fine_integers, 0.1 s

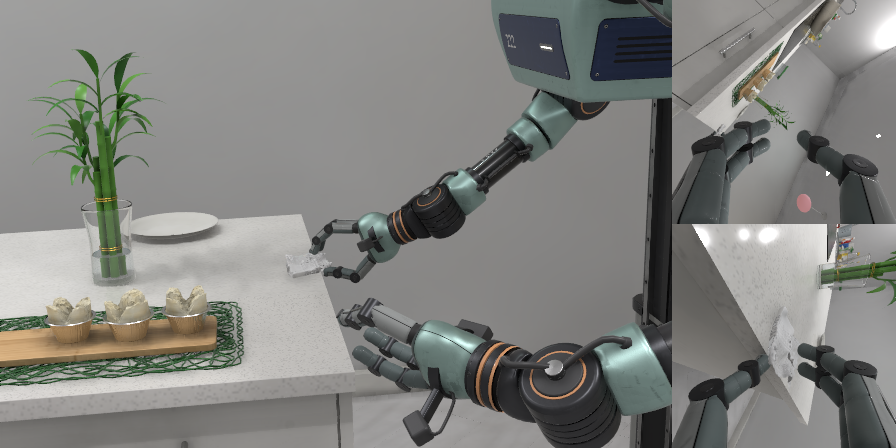R 336 -494 936, 80 -42 -42, 37 -20 91, 28, tips 0 -23 145, 12 23 146, -12 23 146. L 371 238 1077, 63 -78 0, 47 38 80, 28, tips 0 23 146, 12 -23 146, -12 -22 147. Camera 485 1097 1415, -10 -96 -25, -99 12 -4
33616,-49419,93632,17813,10686,6823,2841,0,-2288,14494,1152,2275,14610,-1152,2252,14597,37138,23761,107680,12363,9664,287,2824,0,2289,14558,1151,-2257,14630,-1152,-2232,14685

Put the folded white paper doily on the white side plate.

33583,-49336,93478,17831,10688,6817,2245,0,-2188,14494,1151,2175,14610,-1152,2252,14697,37161,23744,107672,12380,9682,285,2847,0,2287,14562,1152,-2248,14635,-1152,-2311,14695
